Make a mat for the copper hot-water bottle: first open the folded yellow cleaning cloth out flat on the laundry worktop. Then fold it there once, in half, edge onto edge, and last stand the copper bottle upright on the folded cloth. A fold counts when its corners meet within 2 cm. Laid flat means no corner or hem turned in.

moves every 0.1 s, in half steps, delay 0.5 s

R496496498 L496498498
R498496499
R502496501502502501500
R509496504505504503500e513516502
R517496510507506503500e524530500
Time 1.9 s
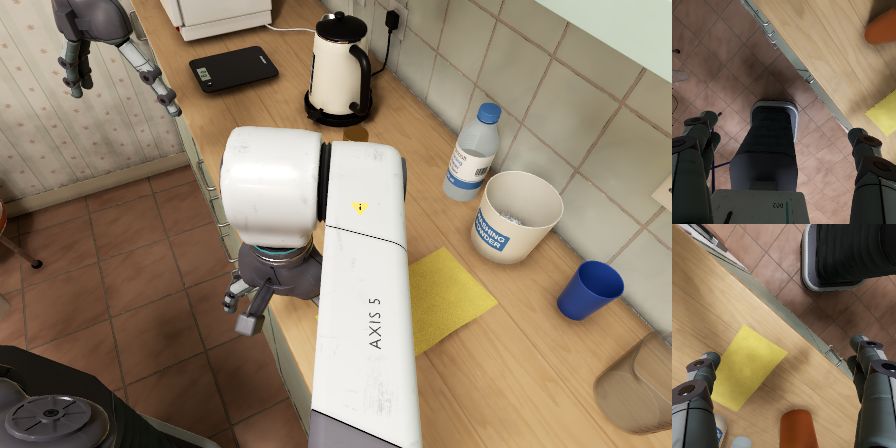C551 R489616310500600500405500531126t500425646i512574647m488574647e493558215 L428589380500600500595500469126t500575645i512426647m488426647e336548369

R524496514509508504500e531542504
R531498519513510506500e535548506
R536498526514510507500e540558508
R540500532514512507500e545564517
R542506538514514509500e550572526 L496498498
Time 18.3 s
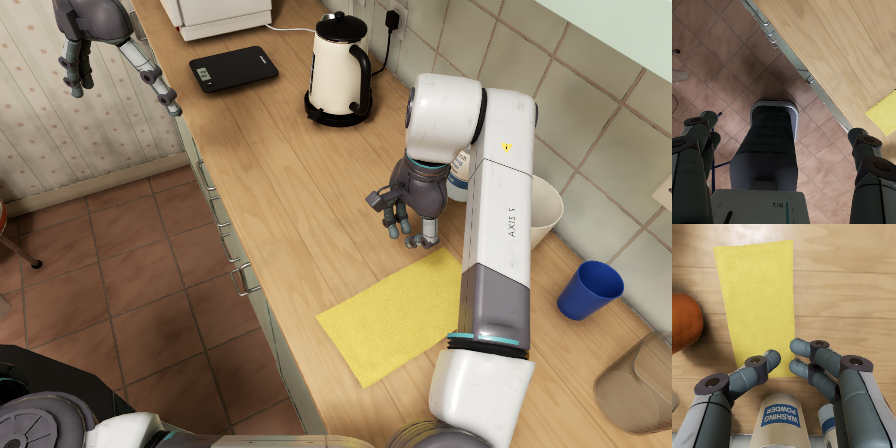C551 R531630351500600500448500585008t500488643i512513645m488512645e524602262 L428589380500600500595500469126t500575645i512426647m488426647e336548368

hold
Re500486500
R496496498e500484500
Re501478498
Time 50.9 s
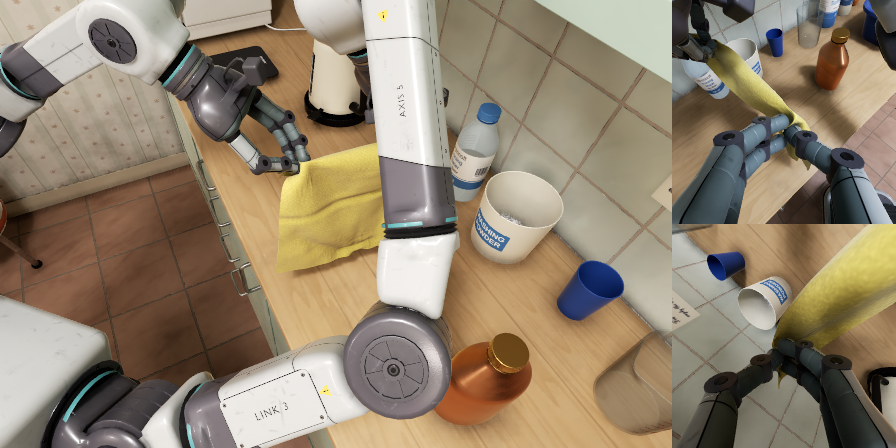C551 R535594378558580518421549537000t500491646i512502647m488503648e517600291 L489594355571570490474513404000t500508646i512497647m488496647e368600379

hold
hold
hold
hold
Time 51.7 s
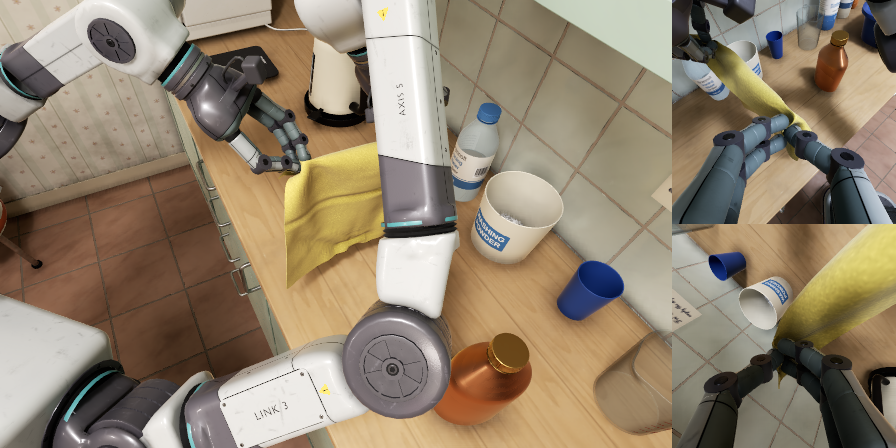C551 R535594379558580518421550536000t500491646i512502647m488503648e517599291 L489594355571569490474513404000t500508646i512497647m488496647e368601380

R496558513499498511500 L494558513502500514500
R492568521499498515500 L491568523500500518500
R484570532499500517500 L484570532501500521500
R481564540498500519500 L479564539503500521500
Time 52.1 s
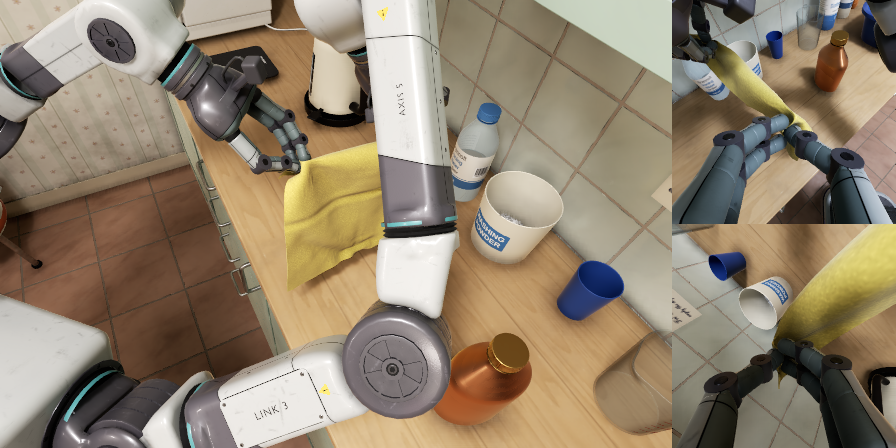C551 R535594379558580518421549537000t500491646i512502647m488503648e517599291 L488595355571570490474513404000t500508646i512497647m488496647e368601380

R476558546496498518500 L474558545503500521500
R474552550496498518500e494506539 L473554547503500521500
R471552552496500518500e491504542 L471552551504500524500
R471550555497500516500 L472550553506500525500
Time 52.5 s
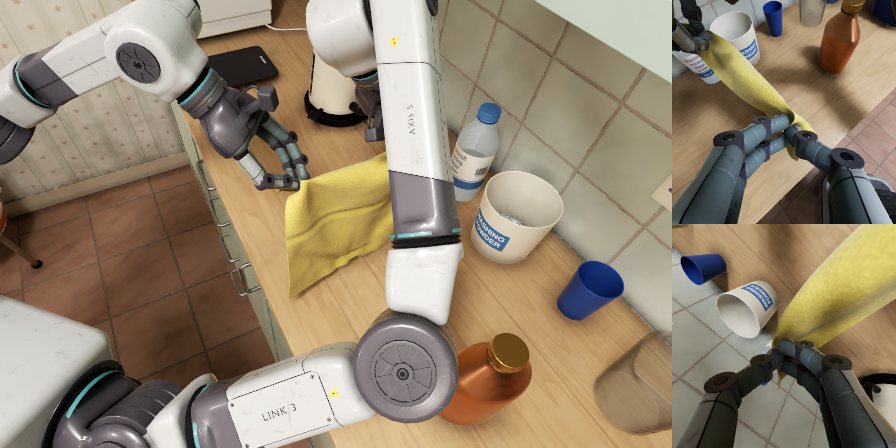C551 R534608382550584518417542535000t500491646i512502647m488503648e520605291 L488608359563577491473511404000t500508646i512497647m488496647e368604381

R472552553495500515500 L472550553504500524500
R471550555494500517500 L471550555504500524500
R471548555496498518500 L470550554505500522500
R471550555497498516500 L471550552505500522500
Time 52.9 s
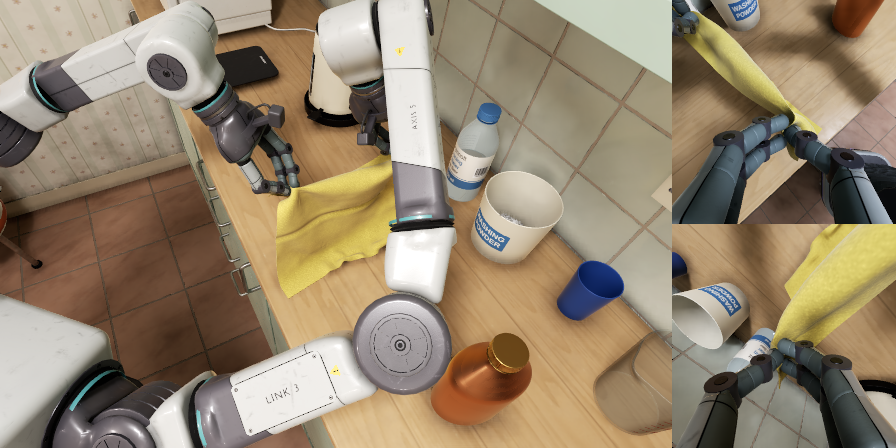C551 R529622394537591515411531534000t500491646i512502647m488503648e519607300 L482622370548588493471508405000t500509646i512497647m488496647e368608384

R472548553498500514500 L471550552505500522500
R470548554498500514500 L471550552503500521500
R470550554498500514500 L470550554504500520500
R471550555498500514500 L470550554504500520500
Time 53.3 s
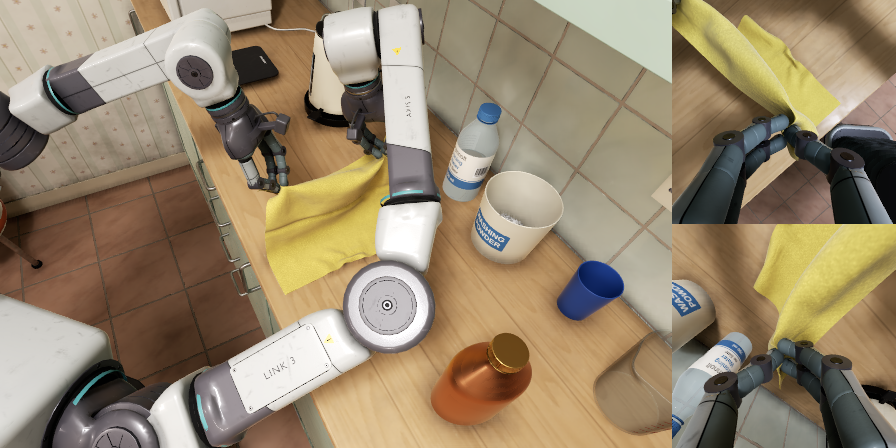C551 R523634406526596511408521533000t500491646i512502647m488503648e517609311 L476634382532595496470506405000t500509646i512497647m488496647e369611385

R471548555498498514500 L470548554504500520500
R471546555498498514500 L470546554503500517500
R471540551496500513500 L471540551502500514500
R476532546497500512500 L474532545501500512500
